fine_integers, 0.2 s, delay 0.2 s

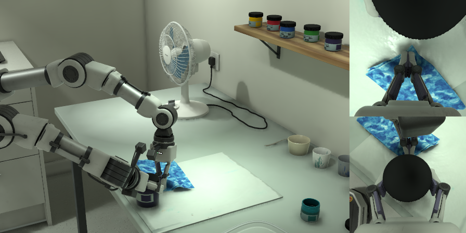R 710 140 56, 8 78 -62, 100 -9 1, 70. L 722 218 21, 0 -20 -98, -100 7 -1, 0. Camera 1234 -1062 806, -32 87 -37, 94 33 -2
70973,13997,5586,-17684,-16192,-8688,7017,72185,21787,2146,20442,-21871,2219,0

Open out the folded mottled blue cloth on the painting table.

71077,14129,5478,-17695,-16192,-8665,6113,72073,22202,850,20411,-21816,2140,0
